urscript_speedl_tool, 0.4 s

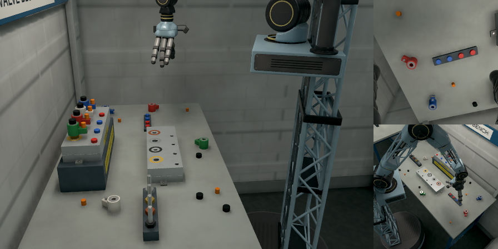R -89 371 1673, 0 100 0, -22 0 -98, 152, tips 0 -91 176, 30 125 157, 0 89 178, -30 125 157. Base. Camera 684, 0 39 92, 100 -1 0

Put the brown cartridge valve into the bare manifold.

speedl(in_tool([0.031, 0.164, 0.032, 0.00, 0.00, -0.37]), a=5)
rq_move(42)
set_thumb([0.000, 0.033, -0.001])
set_index([0.000, 0.000, 0.000])
set_middle([0.000, -0.036, -0.002])
set_ring([0.000, 0.000, 0.000])
set_base([0.000, 0.000, 0.000])
